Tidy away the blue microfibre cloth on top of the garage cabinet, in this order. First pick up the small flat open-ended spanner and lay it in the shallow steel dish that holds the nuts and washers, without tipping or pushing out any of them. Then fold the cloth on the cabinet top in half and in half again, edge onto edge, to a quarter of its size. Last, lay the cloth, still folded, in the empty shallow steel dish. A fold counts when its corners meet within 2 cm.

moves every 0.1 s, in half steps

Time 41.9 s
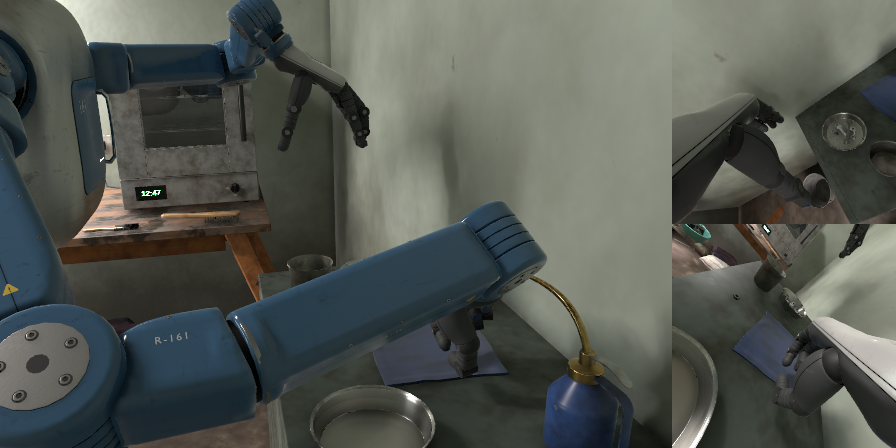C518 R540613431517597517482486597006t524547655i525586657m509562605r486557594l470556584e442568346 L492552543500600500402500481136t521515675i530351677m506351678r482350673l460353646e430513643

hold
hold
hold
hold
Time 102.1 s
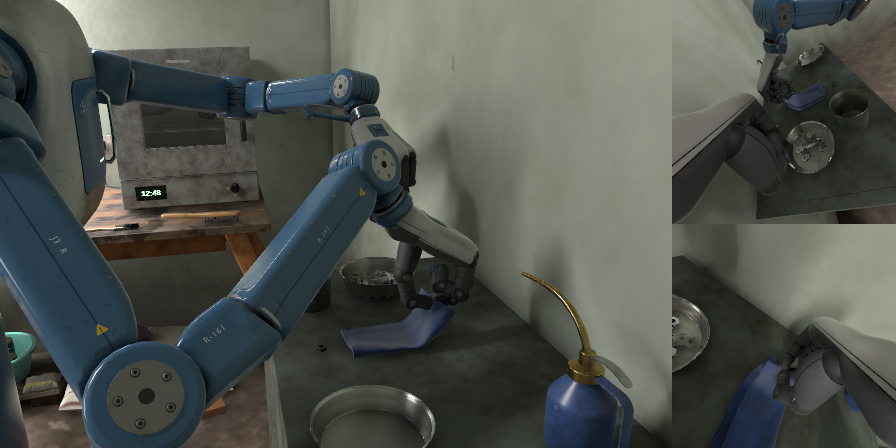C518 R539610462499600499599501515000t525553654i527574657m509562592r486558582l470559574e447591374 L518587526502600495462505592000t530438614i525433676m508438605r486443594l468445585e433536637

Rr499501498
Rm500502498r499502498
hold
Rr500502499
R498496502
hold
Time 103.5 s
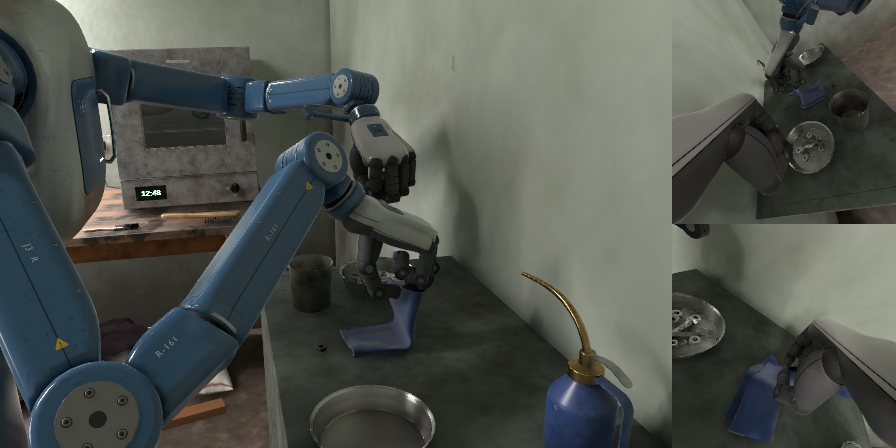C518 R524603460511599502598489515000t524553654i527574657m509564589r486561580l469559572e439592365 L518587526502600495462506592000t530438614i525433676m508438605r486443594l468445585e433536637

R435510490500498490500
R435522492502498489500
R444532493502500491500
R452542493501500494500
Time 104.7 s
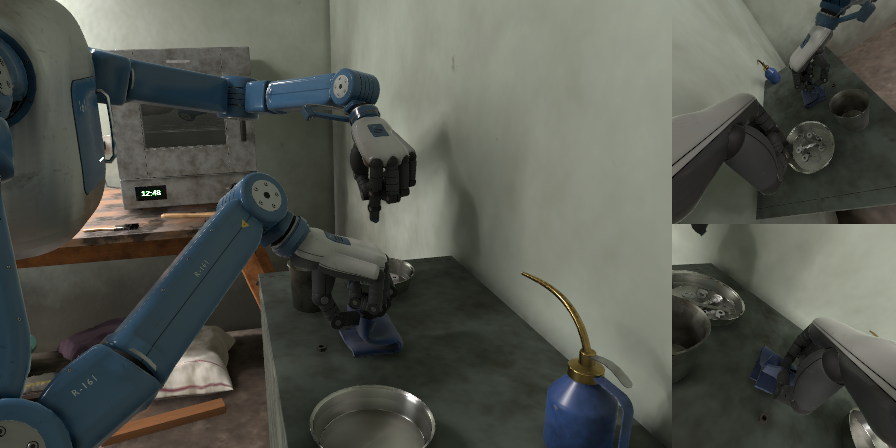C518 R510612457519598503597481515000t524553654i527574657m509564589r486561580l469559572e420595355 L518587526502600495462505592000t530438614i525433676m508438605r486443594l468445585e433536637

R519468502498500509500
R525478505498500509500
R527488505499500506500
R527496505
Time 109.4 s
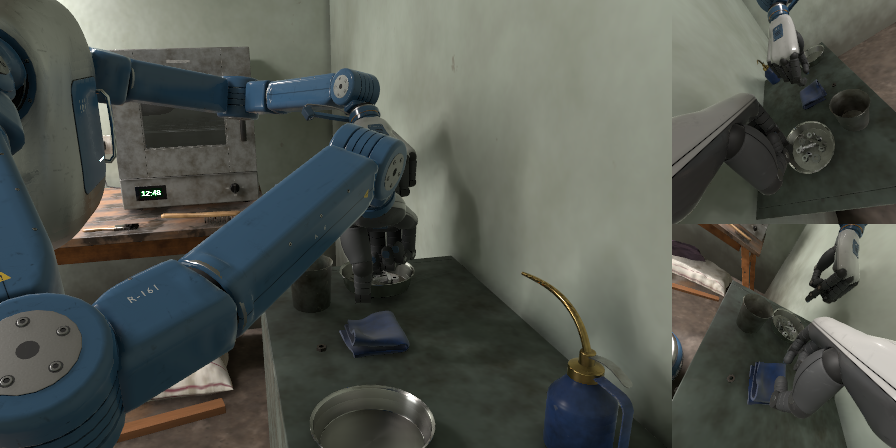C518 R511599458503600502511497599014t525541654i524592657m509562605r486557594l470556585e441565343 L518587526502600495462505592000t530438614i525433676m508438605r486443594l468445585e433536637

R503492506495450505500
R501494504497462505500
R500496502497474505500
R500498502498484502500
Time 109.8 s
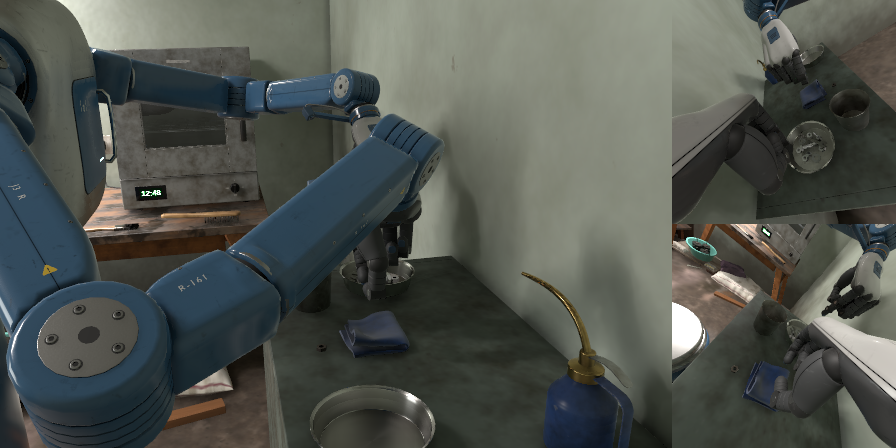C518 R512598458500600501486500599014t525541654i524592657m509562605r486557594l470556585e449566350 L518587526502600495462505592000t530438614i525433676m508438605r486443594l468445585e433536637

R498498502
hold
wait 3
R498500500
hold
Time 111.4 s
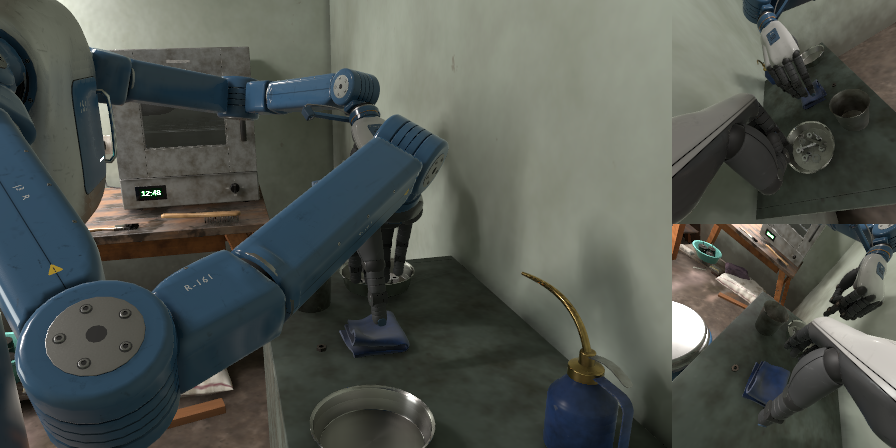C518 R512599458500600500484500599132t522487676i528645678m505637678r481638675l460623655e450566351 L518587526502600495462505592000t530438614i525433676m508438605r486443594l468445585e433536637

Rt499494498i502505499m501516499r502521498l499534492
Rl501512495
Rl501506497
Rl500505498
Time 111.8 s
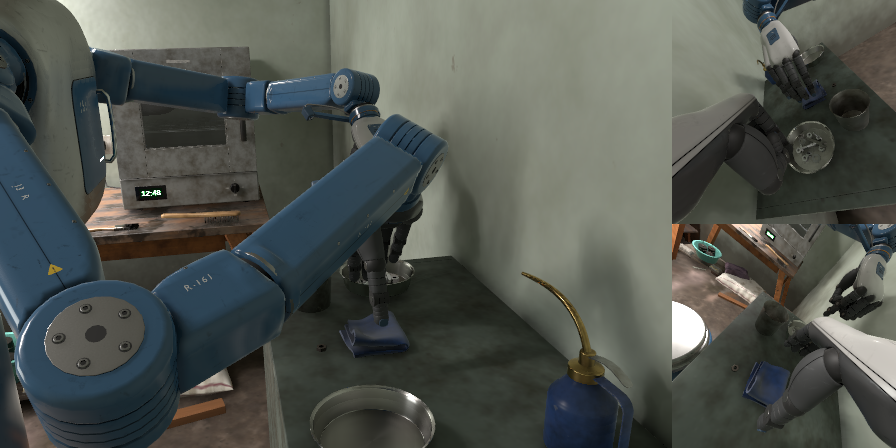C518 R512599458500600500485500599136t521484675i530649677m506649678r482649673l461644648e450566351 L518587526502600495462505592000t530438614i525433676m508438605r486443594l468445585e433536637

hold
hold
hold
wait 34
R496516501t500506501i500496501m500498500
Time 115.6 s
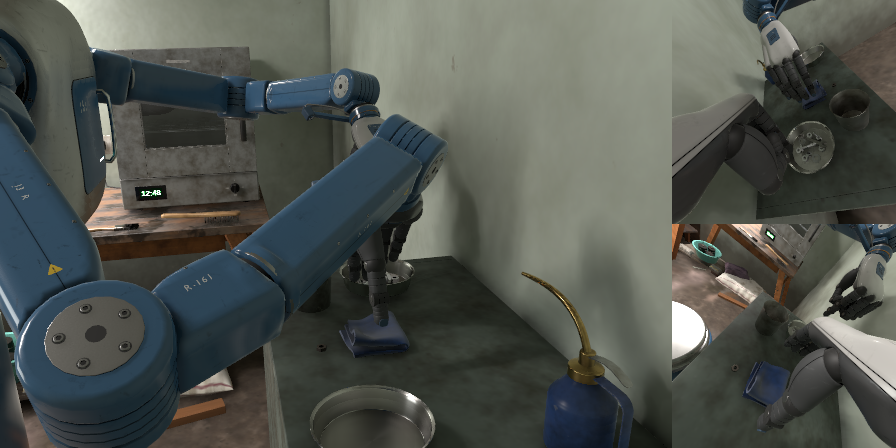C518 R512599458500600500485500599136t521484675i530649677m506649678r482649673l460647646e450566351 L518587526502600495462505592000t530438614i525433676m508438605r486443594l468445585e433536637

R496534501500498500500t500510501i500493501m500495500r500496500l500497502
R496546501500496500500t500510501i500490501m500492500r500493500l500495503
R496544501t500508500i500494500m500490500r500491499l500493504
R496538501t500505501i500495500m500494501r500490500l500493503
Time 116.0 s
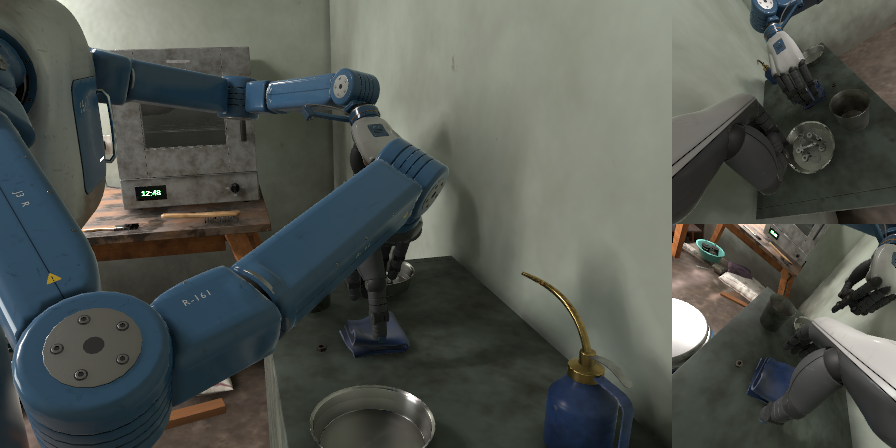C518 R511606458500600500483500598125t522495676i530639678m506642677r482644673l460643648e448569351 L518587526502600495462505592000t530438614i525433676m508438605r486443594l468445585e433536637

R498532500i500497500m500494500r500496500l500498501
R498528500m500497500r500497500l500497501
R498526500
R496526501
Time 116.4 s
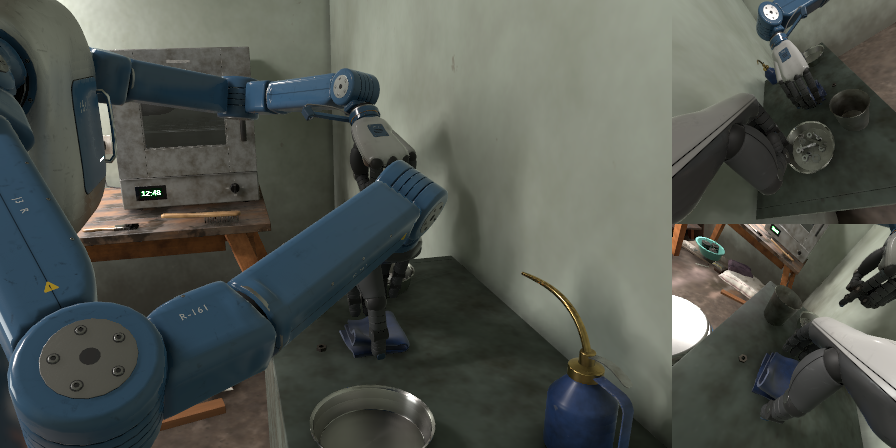C518 R511614458500600500483500599116t522498677i529635678m506635678r482636673l460637651e446571351 L518587526502600495462505592000t530438614i525433676m508438605r486443594l468445585e433536637

R496524501l501498501
R496516501l501498501
hold
R498502500500498500500t500502500i500499500m500499500l500502500
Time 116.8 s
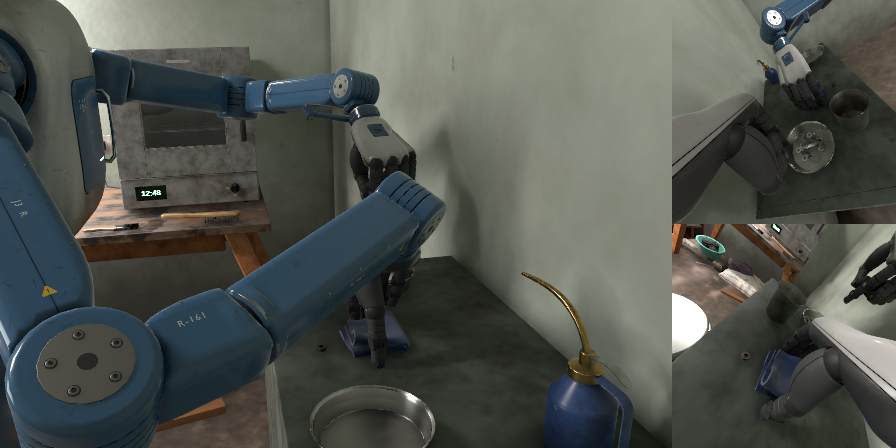C518 R511617458500600500483500598116t522498677i529635678m506635678r482636673l461635652e445572352 L518587526502600495462505592000t530438614i525433676m508438605r486443594l468445585e433536637

Rt500506501i500496501m500498501
Rt500510501i500495501m500497501
Rt499512501i500494500m500496500r500494500l500495502
Rt500522501i500491501m500493500
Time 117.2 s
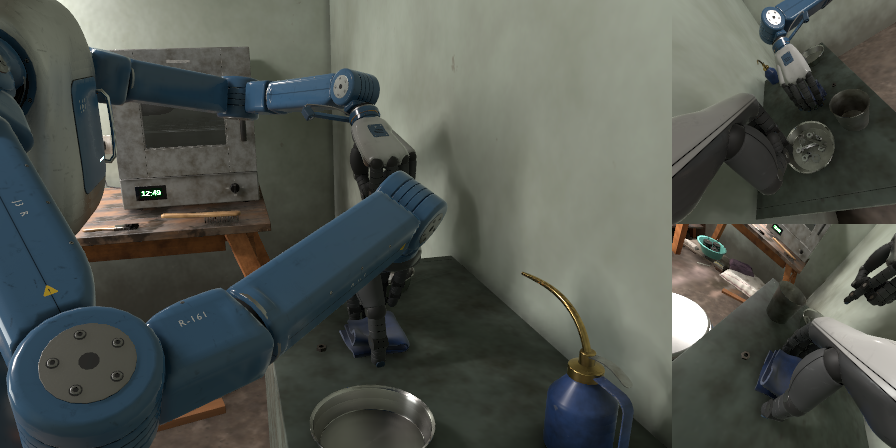C518 R511617458500600500482500598110t522501677i529631679m506634678r482635673l461635652e446572352 L518587526502600495462505592000t530438614i525433676m508438605r486443594l468445585e433536637

Rt501533499i500485500m500489499r500494500l500497501
Rt501533498i500486500m500490500r500496500l500499501
Rt501527496i500486498m500490499r500494500l500498501
Rt501525494i500481497m500482499r500492500l499494501
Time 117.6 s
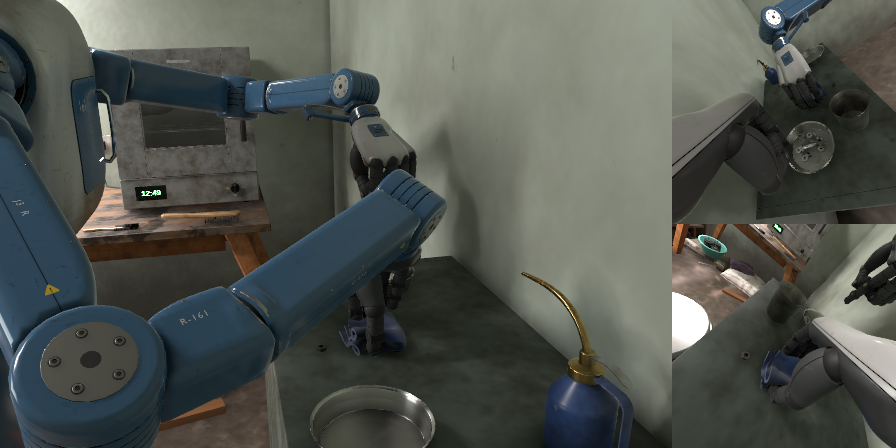C518 R511617458500600500482500598066t523532677i529616679m506622677r482627673l461629654e446572352 L518587526502600495462505592000t530438614i525433676m508438605r486443594l468445585e433536637

Rt501520494i500479497m500481498r500490500l500491501
Rt501516495i500481497m500483498r500490500l500490500
Rt501512497i500485498m500487499r500490500l500491499
R498500500t500509498i500489499m500490500r500490500l500491500
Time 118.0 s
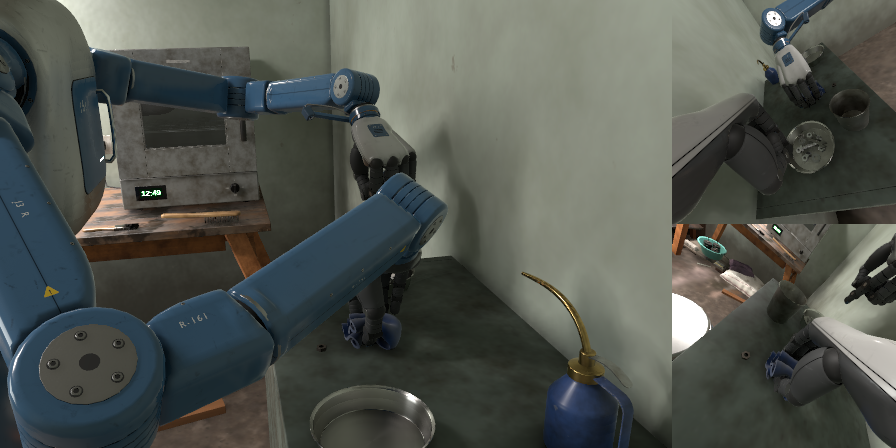C518 R511618458500600501482499598020t524555671i529593675m506599675r483613673l461615655e445572352 L518587526502600495462505592000t530438614i525433676m508438605r486443594l468445585e433536637

Rt500510498i500490499m500492500r500489500l500490500
Rt500508498i500490498m500493500r500489500l500490500
Rt500504500i500492499r500489500l500489500
Rt499498501i500495499m500497500r500489500l500490500
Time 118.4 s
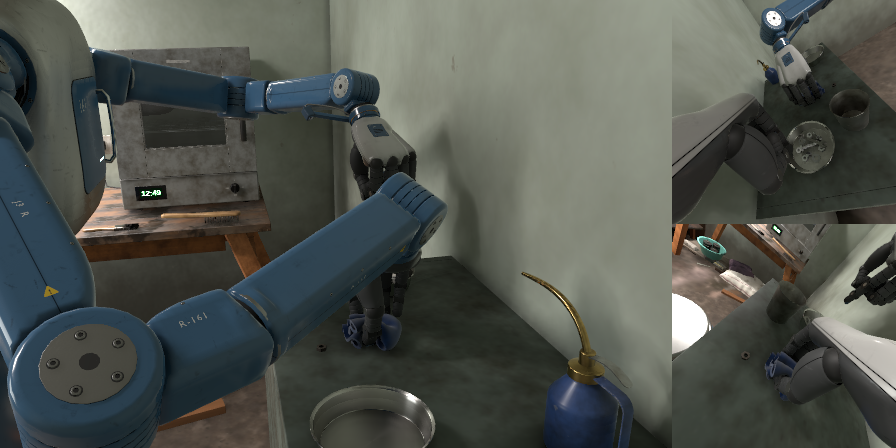C518 R511618458500600501482499598015t523555672i530591676m506591676r483599673l461602655e445572352 L518587526502600495462505592000t530438614i525433676m508438605r486443594l468445585e433536637

Rt499495502i500497500m500499501r500489500l500490500
Rt499495502i500499501r500492500l500492500
Rt499495502i500500501
Rt499495501r500497500l500497500
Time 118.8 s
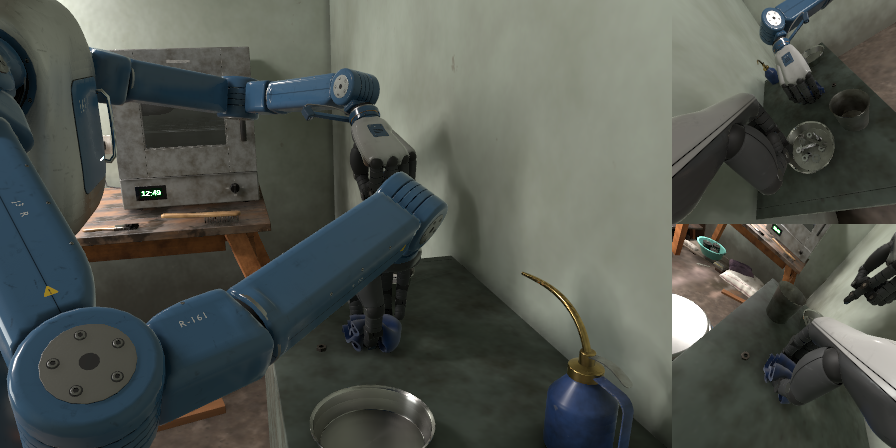C518 R511617458500600501482499598020t522548675i530590677m506591677r482588673l461591655e445572352 L518587526502600495462505592000t530438614i525433676m508438605r486443594l468445585e433536637

Rt499496501m500499500l500498500
Rt499495501r500498500
R498492498
R498480498t499495501
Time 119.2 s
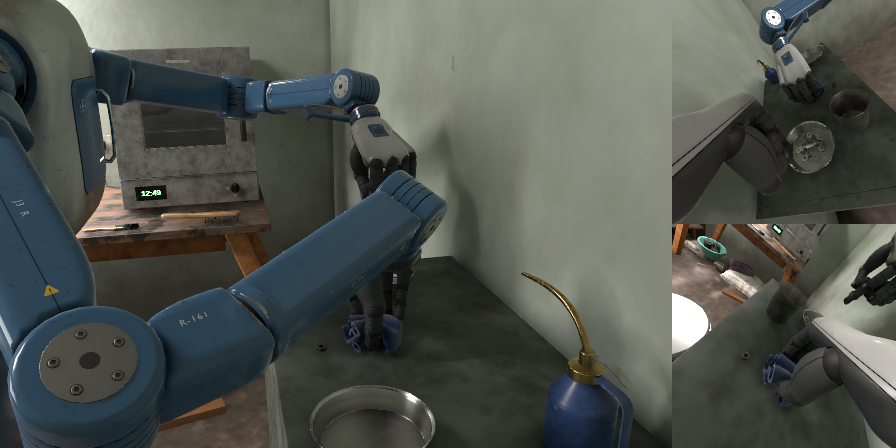C518 R511617458500600500482500598025t521543676i530590677m506590677r482586673l461589655e446572352 L518587526502600495462505592000t530438614i525433676m508438605r486443594l468445585e433536637

R498470500i500501501
R498466502
R496464503
R496464501
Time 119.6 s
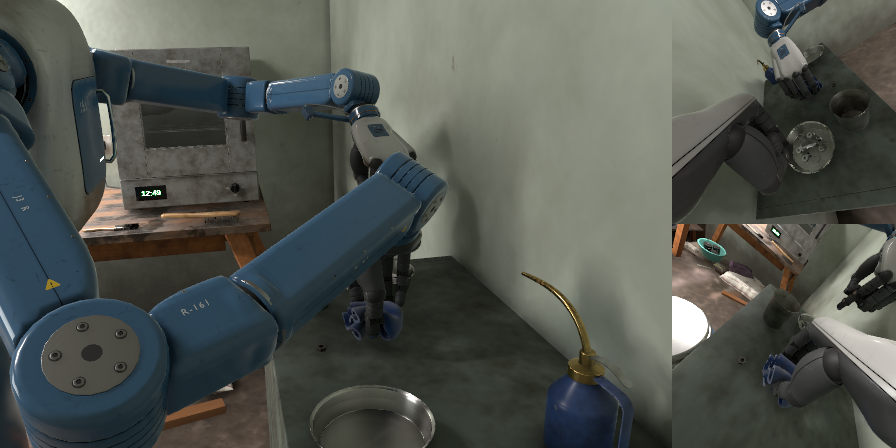C518 R511611458500600500482500598028t521542676i530591678m506590677r482586673l461589655e447570351 L518587526502600495462505592000t530438614i525433676m508438605r486443594l468445585e433536637

R498468500
R500472500
R498482500
hold
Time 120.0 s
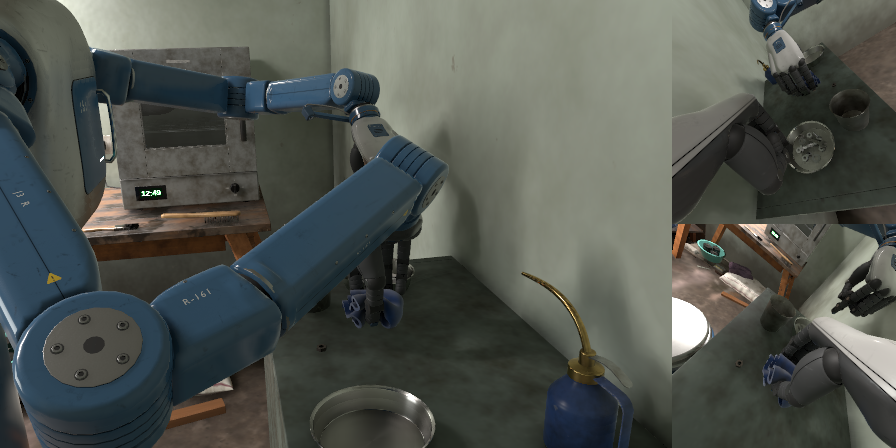C518 R511605458500600500482500598028t521542676i530591678m506590677r482586673l461589655e448568351 L518587526502600495462505592000t530438614i525433676m508438605r486443594l468445585e433536637

hold
R496488480
R494478458t500500501
R492472440
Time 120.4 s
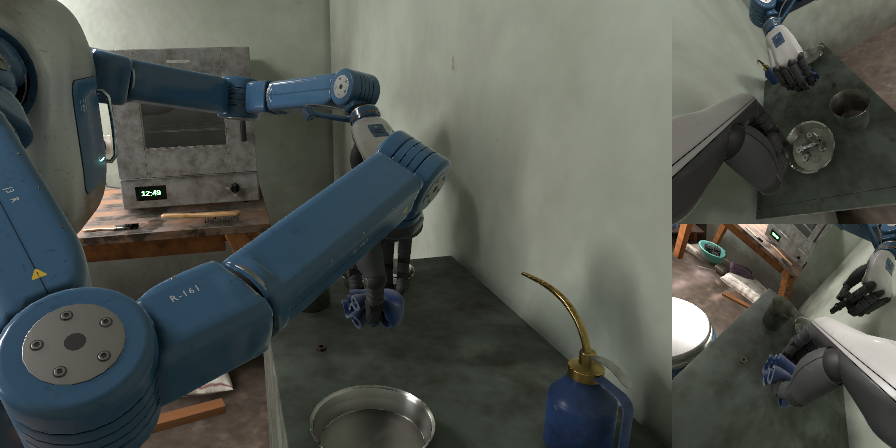C518 R511603454500600500482500598028t521541676i530591678m506590677r482586673l461589655e446566348 L518587526502600495462505592000t530438614i525433676m508438605r486443594l468445585e433536637

R491472431r500499500
R491476424t500501500i500499500l500499500
R493482420m500499501r500498500
R491490410i500498500l500499500
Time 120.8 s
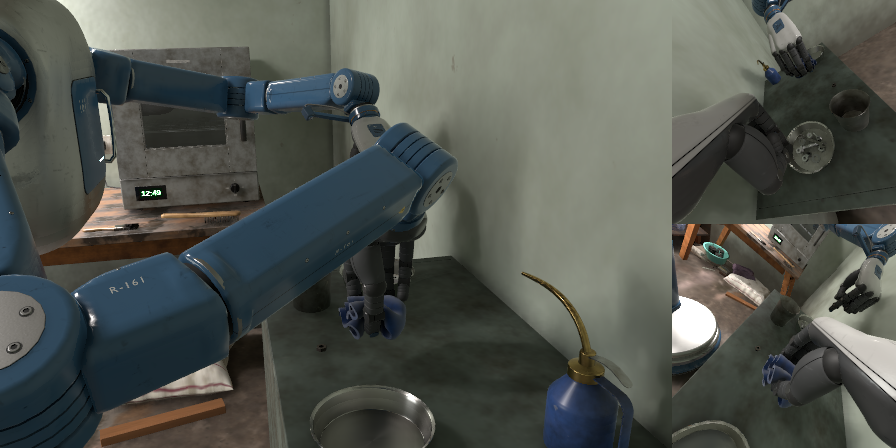C518 R510598435501600501482499598027t521542677i530591678m506590678r482585673l461588655e439559338 L518587526502600495462505592000t530438614i525433676m508438605r486443594l468445585e433536637

R491492402t500502499m500499500l500499500
R488496396m500499500l500498500
R488498396t500502500r500499500
R489500400m500499500
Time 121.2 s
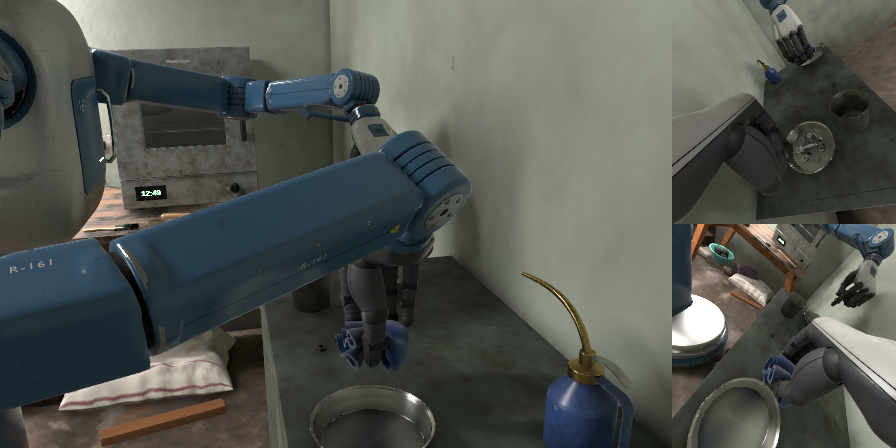C518 R508598413501600501482499598025t521543677i530590679m506589678r482584673l461586655e427548327 L518587526502600495462505592000t530438614i525433676m508438605r486443594l468445585e433536637

R490502406
R491508422i500498500
R492512438t500502500m500499500r500499500
R492516451l500499500e488478490
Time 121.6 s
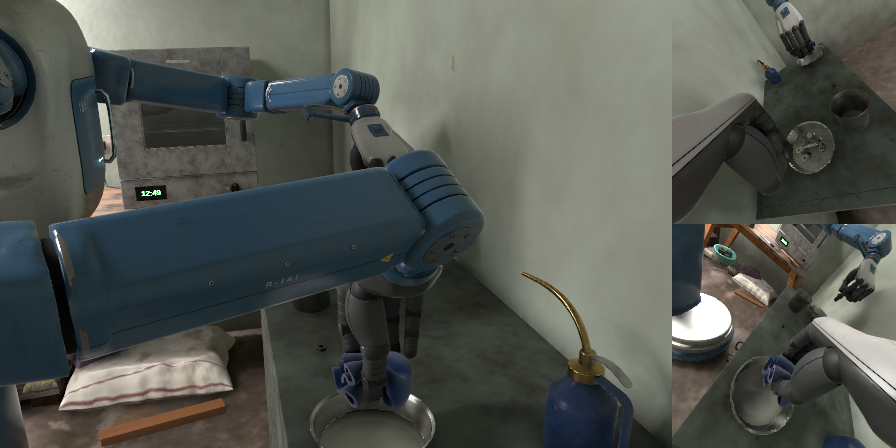C518 R507600398500600501482499598024t521543677i530589679m506588678r482583673l461586655e419539321 L518587526502600495462505592000t530438614i525433676m508438605r486443594l468445585e433536637

R494516460m500498500r500498500e493484493
R496508478t500502499i500498499l500499500e498498498
R495502493e505508503
Rt500502500l500499500e507512505
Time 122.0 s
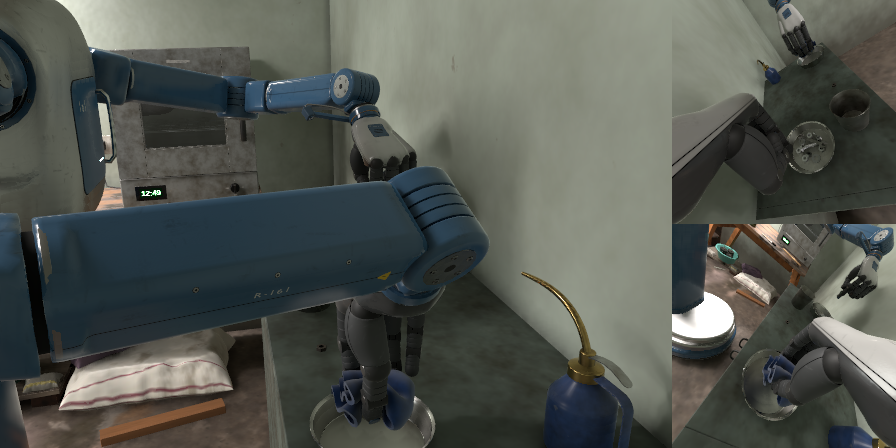C518 R506602393500600501482499598022t521544676i530587678m506587678r482582673l460585655e417535319 L518587526502600495462505592000t530438614i525433676m508438605r486443594l468445585e433536637

R496498503498502500500t500502500
hold
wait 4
R496496503
hold
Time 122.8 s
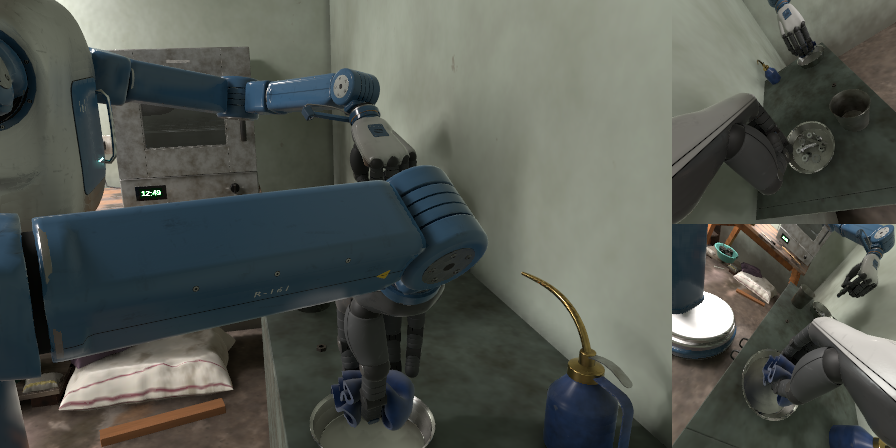C518 R506602393500600500482500598021t521544677i530587678m506587678r482582673l460584655e417535319 L518587526502600495462505592000t530438614i525433676m508438605r486443594l468445585e433536637

hold
R498496500
hold
R496506503
R497526505
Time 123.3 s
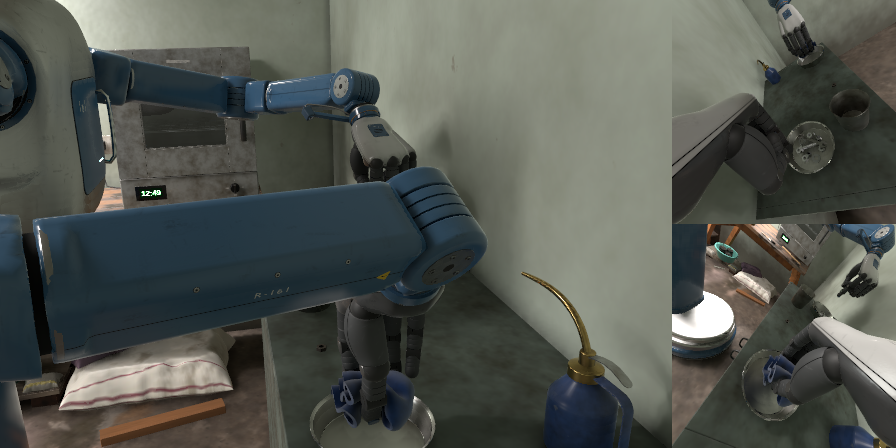C518 R506603394500600500482500598021t521544677i530587678m506587678r482582673l460584655e417535319 L518587526502600495462505592000t530438614i525433676m508438605r486443594l468445585e433536637

R497536505
R497534505
R496528503
R496526503
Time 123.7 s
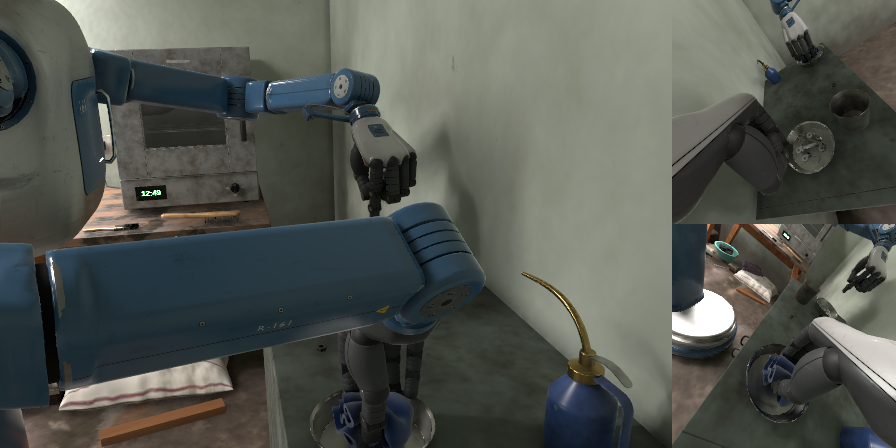C518 R506611394499600500483500598021t521544677i530587678m506587678r482582673l460584655e418539320 L518587526502600495462505592000t530438614i525433676m508438605r486443594l468445585e433536637

R496520501
hold
R496500501500500498500
hold
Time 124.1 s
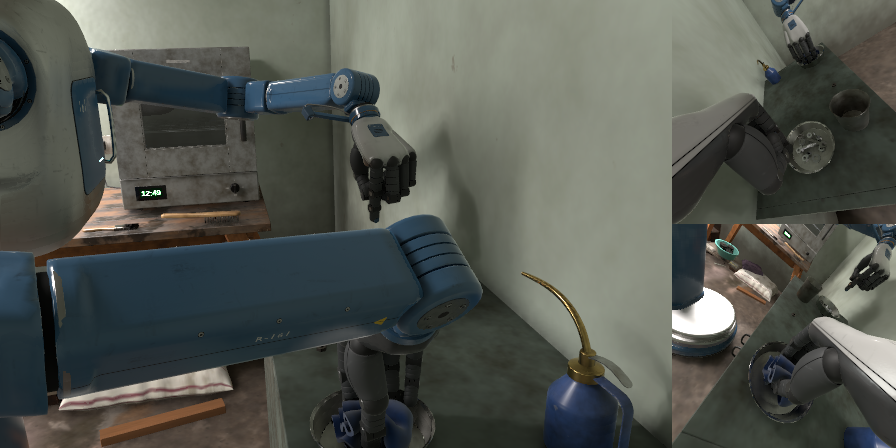C518 R506613394500600500482500598021t521544677i530587678m506587678r482582673l460584655e417540320 L518587526502600495462505592000t530438614i525433676m508438605r486443594l468445585e433536637

hold
hold
Rt500499500i500502500m500502500r500502500l500503500
Rt500489501i500512501m500512501r500512500l499515502
Rt500478500i500522501m500520500r500528500l499524501
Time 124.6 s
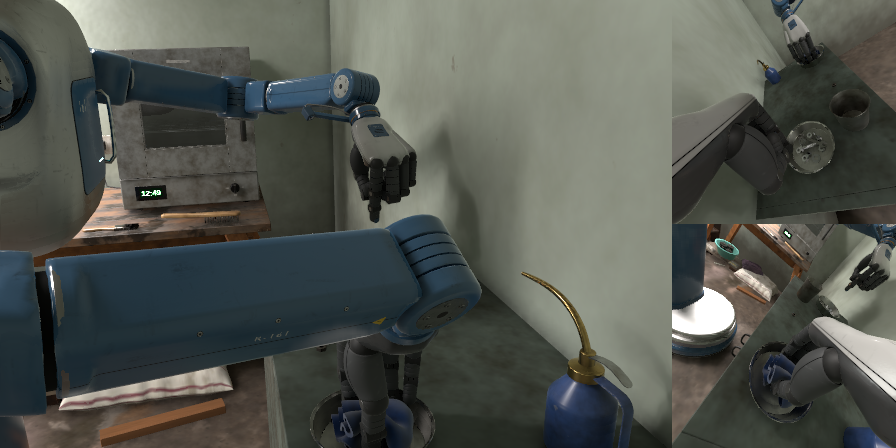C518 R506613394500600500482500598028t521542677i530592678m506591678r482586673l460590656e417540320 L518587526502600495462505592000t530438614i525433676m508438605r486443594l468445585e433536637

Rt500476500i500522500m500524500r500523500l501526499
Rt500481499i500515499m500516499l502518498
Rt500493499i500506499m500509499r500509499l500514498
Rm500506500l500507499
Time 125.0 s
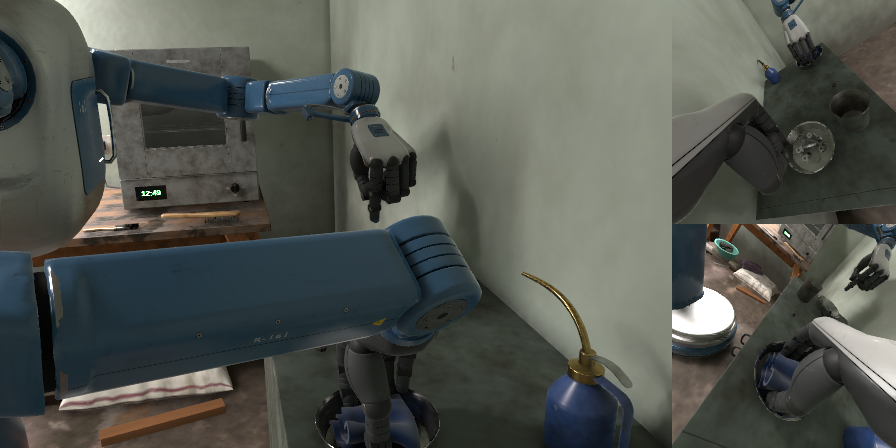C518 R506613394500600500483500598071t521520676i530614678m506612677r482613673l462616655e417540320 L518587526502600495462505592000t530438614i525433676m508438605r486443594l468445585e433536637

hold
Rm500505500l498505500
Rt501496500m500505500l498505500
Rt502495501
Rt502494501l497505499
Rt502493501
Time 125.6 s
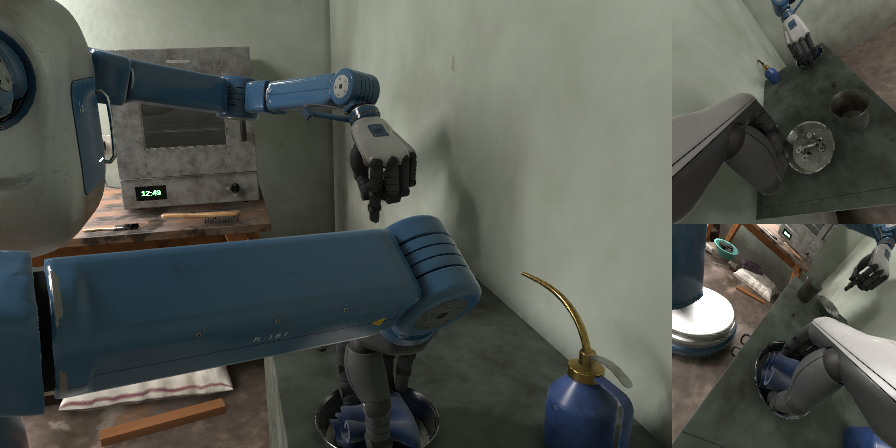C518 R506613394500600500483500598071t520522676i530614678m506615677r482615672l463618655e417540320 L518587526502600495462505592000t530438614i525433676m508438605r486443594l468445585e433536637

Rt503492501
Rt503491501m500504501l496504499
R498494502t503488500i500503500m500506501r500503500l496506499
R498488502t503483500i500506500m500511501r500506500l497507500
R496482501t503478499i500509500m500516500r500509500l500506500
